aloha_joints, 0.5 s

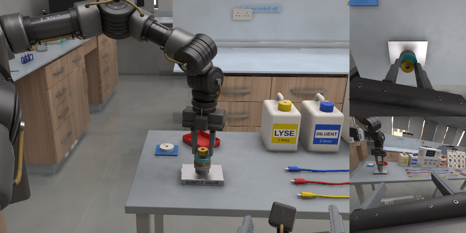R joints -23 50 41 118 -46 23 -142, 443 -429 215, 75 66 -7, 64 -69 35, 110. L joints 103 -6 -128 64 -59 29 28, 610 37 89, 0 0 -100, 70 -72 0, 36. Torso joints 754. Camera 89 -722 537, 46 81 -35, 87 -49 0
[1.801, -0.113, -2.234, 1.109, -1.029, 0.503, 0.486, 0.33, -0.406, 0.865, 0.710, 2.059, -0.799, 0.410, -2.487, 1.00, 0.754]

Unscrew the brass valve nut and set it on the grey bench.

[1.805, -0.116, -2.247, 1.111, -1.017, 0.509, -0.586, 0.33, -0.405, 0.865, 0.709, 2.059, -0.799, 0.409, -2.486, 1.00, 0.754]
